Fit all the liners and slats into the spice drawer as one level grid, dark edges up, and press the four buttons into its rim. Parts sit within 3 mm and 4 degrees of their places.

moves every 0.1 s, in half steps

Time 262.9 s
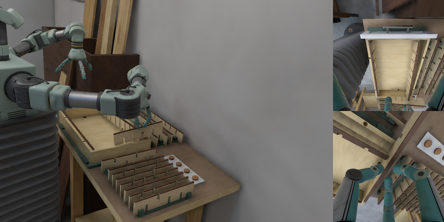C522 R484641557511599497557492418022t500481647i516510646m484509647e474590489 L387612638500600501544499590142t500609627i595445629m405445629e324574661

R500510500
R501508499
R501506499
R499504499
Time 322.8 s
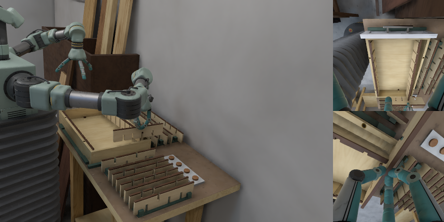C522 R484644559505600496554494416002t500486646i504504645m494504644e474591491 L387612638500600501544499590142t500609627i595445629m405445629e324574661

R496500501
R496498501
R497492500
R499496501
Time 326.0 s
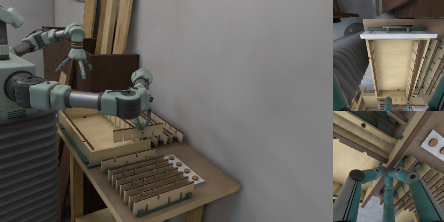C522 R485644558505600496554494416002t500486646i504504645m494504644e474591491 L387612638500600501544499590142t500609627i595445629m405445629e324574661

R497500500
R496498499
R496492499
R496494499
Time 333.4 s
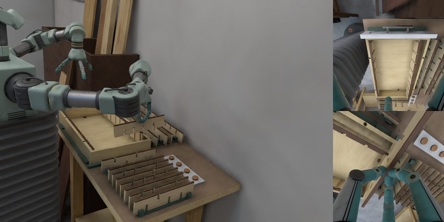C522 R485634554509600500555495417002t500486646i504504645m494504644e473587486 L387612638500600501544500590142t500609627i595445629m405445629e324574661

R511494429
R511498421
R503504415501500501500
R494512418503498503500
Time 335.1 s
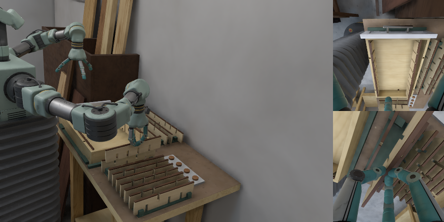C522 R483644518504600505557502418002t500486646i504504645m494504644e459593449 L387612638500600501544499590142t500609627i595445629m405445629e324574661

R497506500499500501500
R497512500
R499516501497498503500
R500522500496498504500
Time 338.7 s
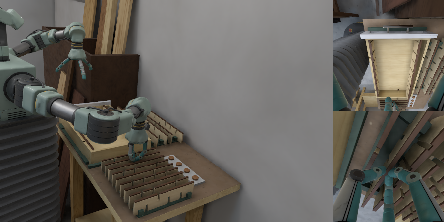C522 R483663519499600502558502418002t500486646i504504645m494504644e461597451 L387612638500600501544499590142t500609627i595445629m405445629e324574661

hold
Rt500513493i485490489m514491490
Rt500499500i499500500m501500500
Rt500499500i501501500m499501500
Rt500498500i502501500m498501500
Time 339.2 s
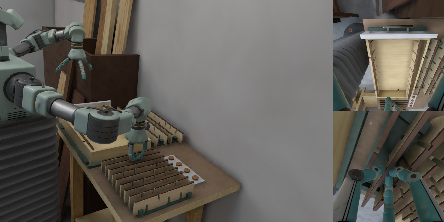C522 R483663519499600502558502418007t500484647i506506646m492506645e461597451 L387612638500600501544499590142t500609627i595445629m405445629e324574661

Rt500497499i503501499m497501499
Ri503501499m497501499
Rt500497500m498501500
Rt500501500
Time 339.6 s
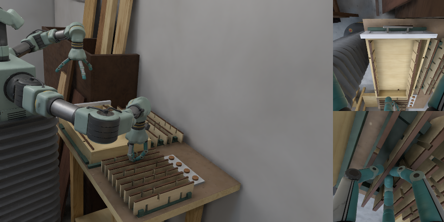C522 R483663519499600502558502418012t500481646i509507645m490507644e461597451 L387612638500600501544499590142t500609627i595445629m405445629e324574661

Ri506503501m496502501
Rt500501500i506503501m496502501
Rt500500501m496502502
Ri503501501m497501502
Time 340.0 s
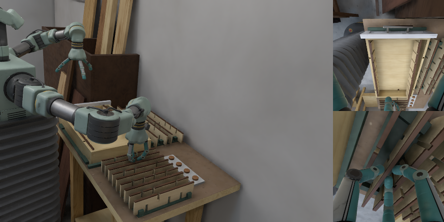C522 R483663519499600502558502418019t500482647i514509646m485509646e461597451 L387612638500600501544499590142t500609627i595445629m405445629e324574661

Ri502500501m498501501
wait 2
R497494500
R496490501
R497484500
R496478499
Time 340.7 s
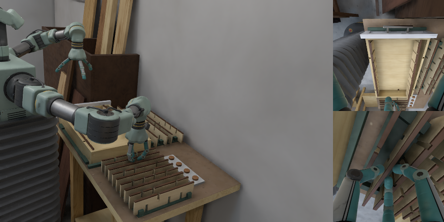C522 R483662519499600502558502418020t500482647i516509647m484509646e461596451 L387612638500600501544499590142t500609627i595445629m405445629e324574661

R499472499
R497468500
R499468501
R499470501
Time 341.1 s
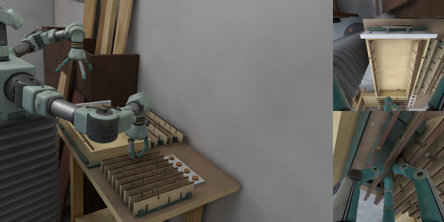C522 R483658519499600502558502418020t500482647i516509647m484509646e461596451 L387612638500600501544499590142t500609627i595445629m405445629e324574661

R499476501
R497482500
hold
hold
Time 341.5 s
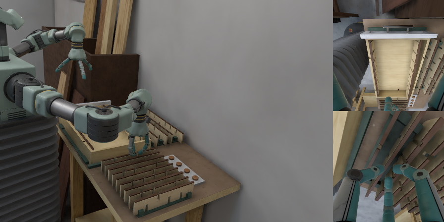C522 R484655519499600502558502418020t500482647i516509647m484509646e461595451 L387612638500600501544499590142t500609627i595445629m405445629e324574661

hold
R496486504499496499500t500496500i503502500m496502500
R494474511499490499500t500495500i504502500
R494458520499480499500m496502500
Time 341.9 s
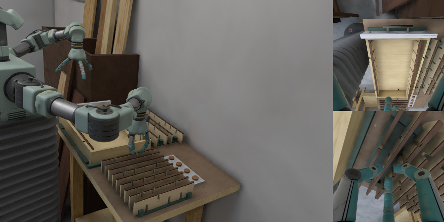C522 R483652520500600501560501420027t500478647i518511647m482511646e461595452 L387611638500600501544499590142t500609627i595445629m405445629e324574661

R493452524497472500500
R494456531497466500500
R493464535497460500500
R494476542499458499500
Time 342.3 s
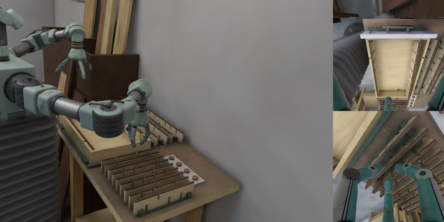C522 R483646525500600500575500434030t500477647i519511647m480512647e464593456 L387612638500600501544499590142t500609627i595445629m405445629e324574661

R496484547499458499500
R496490550499458499500
R496492550500456500500
R496494550500456500500
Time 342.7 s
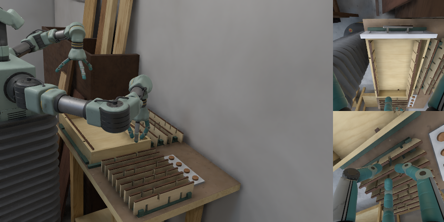C522 R483644533500600499589500455030t500477647i519511647m480512647e467592464 L387612638500600501544499590142t500609627i595445629m405445629e324574661

R496494550500456500500
R496494550500458500500
R496494550500458500500e516486549
R496496550501458499500
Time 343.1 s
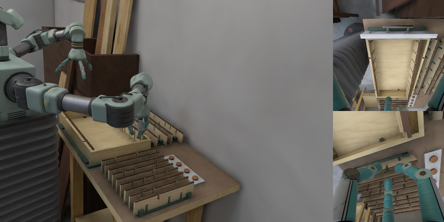C522 R483644542500600499598500479030t500477647i519511647m480512647e470591472 L387612638500600501544499590142t500609627i595445629m405445629e324574661

R497496548501456499500
R497498548500456500500
R499496547500456500500
R499494550500458500500
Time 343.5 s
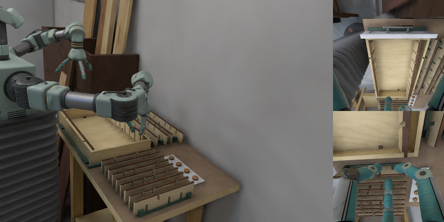C522 R483644550500600499600500505030t500477647i519511647m480512647e472589480 L387612638500600501544499590142t500609627i595445629m405445629e324574661

R499494550501458499500
R497494548500458500500
R497496548500458500500
R496500550500456500500
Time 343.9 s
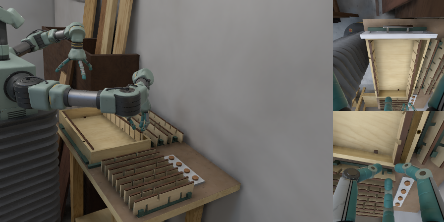C522 R483644559500600499596500529030t500477647i519511647m480512647e474588488 L387612638500600501544499590142t500609627i595445629m405445629e324574661

R496504550500458500500
R494508545500460500500
R494508540500466500500
R496508530501472499500
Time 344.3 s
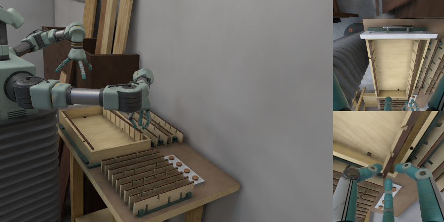C522 R483645566500600499586501550030t500477647i519511647m480512647e474587496 L387612638500600501544499590142t500609627i595445629m405445629e324574661

R496506521501480499500
R499504510
R499500504500494500500
hold
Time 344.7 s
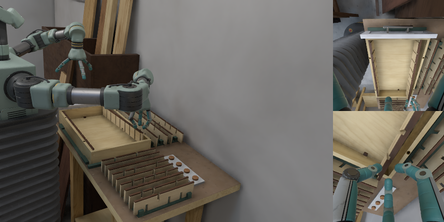C522 R483646568500600500583500556030t500477647i519511647m480512647e474587498 L387612638500600501544499590142t500609627i595445629m405445629e324574661

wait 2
R496498499
R496500499
R496504499
R496508499
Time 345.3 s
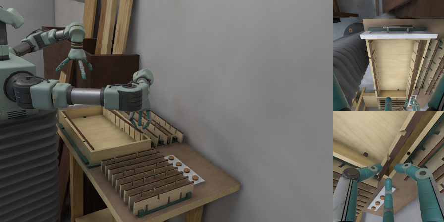C522 R483647568500600499582500557030t500477647i519511647m480512647e474588498 L387612638500600501544499590142t500609627i595445629m405445629e324574661

R494510497503500500500
R494510497
R497510497
R499510499
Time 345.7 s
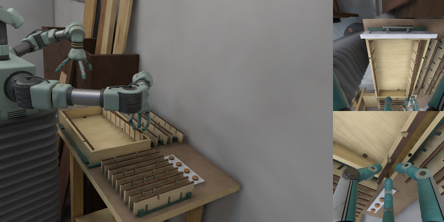C522 R482649568500600501582500557030t500477647i519511647m480512647e475589497 L387612638500600501544499590142t500609627i595445629m405445629e324574661

R499510499
R497512500
R497512500
R497512500
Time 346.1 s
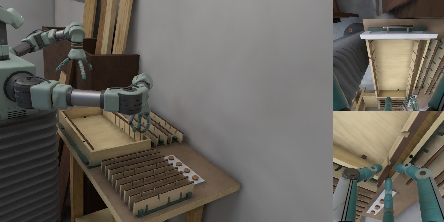C522 R482651568500600501582500557030t500477647i519511647m480512647e475590497 L387612638500600501544499590142t500609627i595445629m405445629e324574661

R497510500
R499510499
R499510499
R499512499
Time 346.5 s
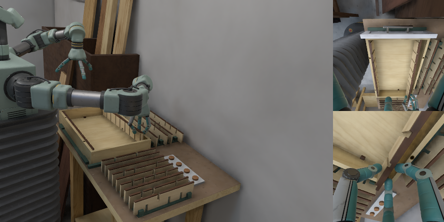C522 R483654568500600501582500557030t500477647i519511647m480512647e475592497 L387612638500600501544499590142t500609627i595445629m405445629e324574661

R497514497
R496514499
R497512500
R497508500
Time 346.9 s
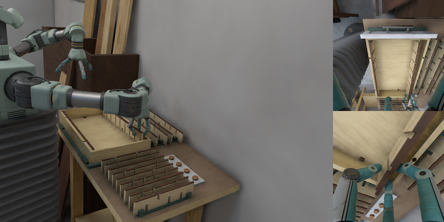C522 R482657568500600501582500557030t500477647i519511647m480512647e475593497 L387612638500600501544499590142t500609627i595445629m405445629e324574661

hold
hold
R499498499
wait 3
Rt500502500i498499500m501499500
Rt500505500i495497500m504498500
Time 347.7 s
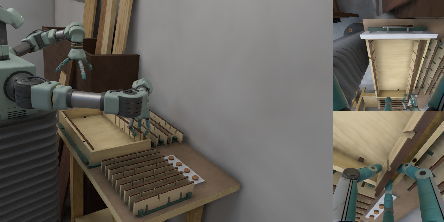C522 R483657568500600501582500557030t500477647i519511647m480512647e475594498 L387612638500600501544499590142t500609627i595445629m405445629e324574661

Rt500505500
Rt500505500i495497500m504498500
Rt500501500i495497500m504497500
Ri495497500m504497500
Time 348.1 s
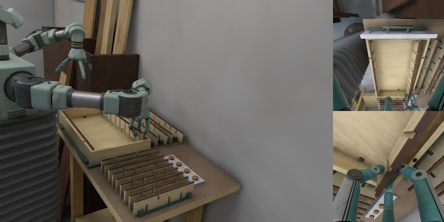C522 R482657568500600501582500557019t500482647i514508647m485509647e475594497 L387612638500600501544499590142t500609627i595445629m405445629e324574661

R497498500i495497499m504497500
Ri499499499m505498500
Rm505497500
Rm505497500
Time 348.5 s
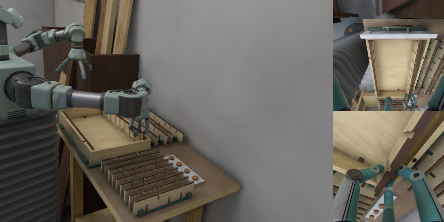C522 R483657568500600501582500557014t500481647i511507647m489507647e475594498 L387612638500600501544499590142t500609627i595445629m405445629e324574661

Ri501500500m505496499
Rm506496499
Rt500504498i497498498m504496497
Rt500514494i485491491m516489489
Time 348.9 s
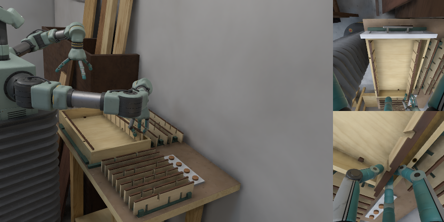C522 R483657568500600501582499557012t500481647i512507647m492506648e475594498 L387612638500600501544499590142t500609627i595445629m405445629e324574661

Rt500523488i474485481m526483478
Rt500527484i473483477m528481473
Rm527482475
Ri475484478m527481475
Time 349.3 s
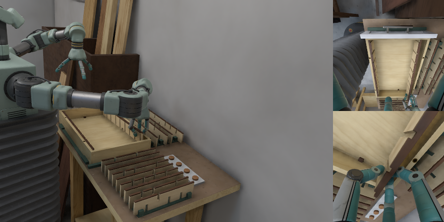C522 R483658568500600501582500557005t500483646i506505644m496505645e475594498 L387612638500600501544499590142t500609627i595445629m405445629e324574661

R496496499m527481474
R494496497500502500500
R492496497
R490496496
R489496494
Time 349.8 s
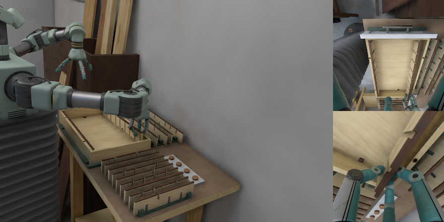C522 R482658568500600501583499556005t500484646i506506644m496506646e475594497 L387612638500600501544499590142t500609627i595445629m405445629e324574661

R487494493500502500500
R484494490
R484494490
R484496490499502501500
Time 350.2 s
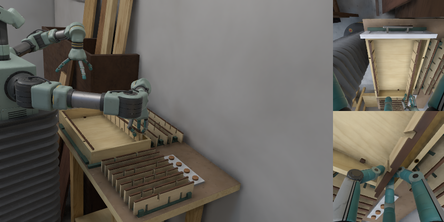C522 R481657567501600501583499555005t500484646i506506644m496506646e475594496 L387612638500600501544500590142t500609627i595445629m405445629e324574661

R486496492
R486496492499504501500i475483478
R487498493
R489498494
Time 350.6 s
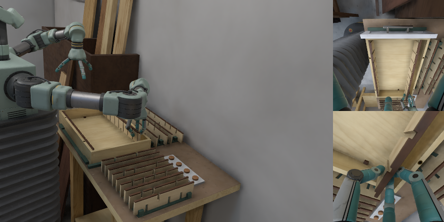C522 R479657566500600501584500554005t500484646i506506644m496506645e475594495 L387611638500600501544499590142t500609627i595445629m405445629e324574661

R492498497
R492496497500502500500
hold
R493494499
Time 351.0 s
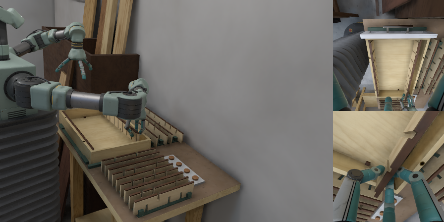C522 R478658565500600500585500553005t500484646i506506644m496506646e474594495 L387612638500600501544499590142t500609627i595445629m405445629e324574661

hold
hold
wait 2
R494496500
hold
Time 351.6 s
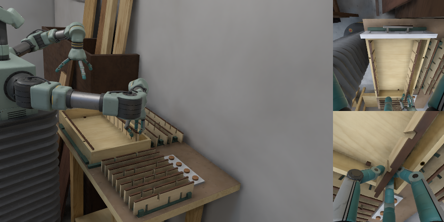C522 R478657565500600500585500553005t500484646i506506644m496505646e475594495 L387612638500600501544499590142t500609627i595445629m405445629e324574661

R492496497500502500500
R492496497
R489496494
R487498496500502500500
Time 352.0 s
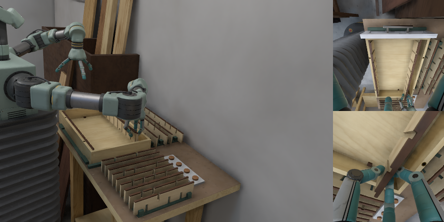C522 R477657565500600500585500552005t500484646i506506644m496505646e474594494 L387612638500600501544499590142t500609627i595445629m405445629e324574661

R486498494500504500500
R487498496
R487496496500504500500
R489496494
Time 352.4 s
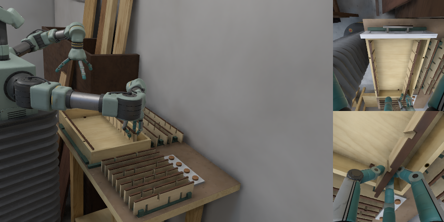C522 R476658564500600500587500550005t500484646i506506644m496505646e474594493 L387611638500600501544499590142t500609627i595445629m405445629e324574661

R489498494500502500500
R490502496500502500500
R490506499
R493508501
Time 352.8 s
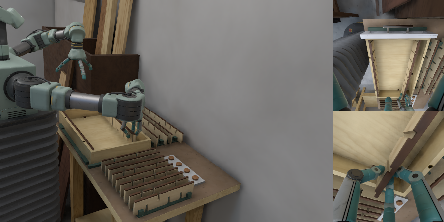C522 R474659563500600500587500549005t500484646i506506644m496505646e474595492 L387611638500600501544499590142t500609627i595445629m405445629e324574661

R493508501
R494506503
R494506503
R496506501
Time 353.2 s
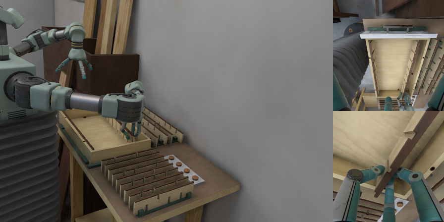C522 R474660563500600500587500549005t500484646i506506644m496505646e474596492 L387611638500600501544499590142t500609627i595445629m405445629e324574661

R496508501
R496506501
R496504501
hold
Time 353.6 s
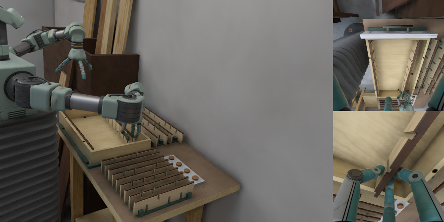C522 R474662563500600500587500549005t500484646i506506644m496505646e474596492 L387612638500600501544499590142t500609627i595445629m405445629e324574661

R497500500
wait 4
R496496501
R496498501
R496502501
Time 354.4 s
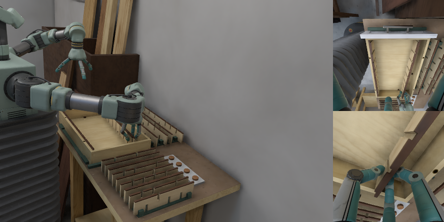C522 R474662563500600500587500549005t500484646i506506644m496505646e474597492 L387612638500600501544499590142t500609627i595445629m405445629e324574661

R497504503
R497506503
R499506501
R497506500
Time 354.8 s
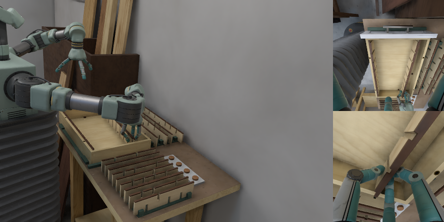C522 R474664563500600500587500549005t500484646i506506644m496505646e474597493 L387611638500600501544499590142t500609627i595445629m405445629e324574661

R499506501
R501504501
R503502503501498499500
R504500504
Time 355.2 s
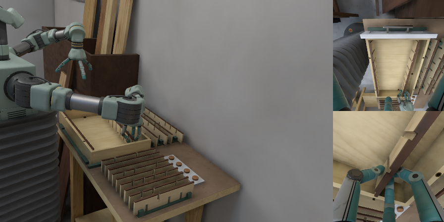C522 R475665563500600500587500549005t500484646i506506644m496505646e474598493 L387612638500600501544499590142t500609627i595445629m405445629e324574661

R506500506
R506500506500498500500
R506500506
R504500504499496499500
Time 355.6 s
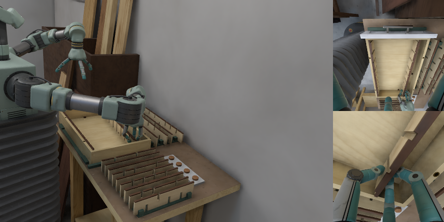C522 R476666564500600501586500550005t500484646i506506644m496505646e474598493 L387612638500600501544499590142t500609627i595445629m405445629e324574661

R504500504
R503500503
R503500503500498500500
R501502501
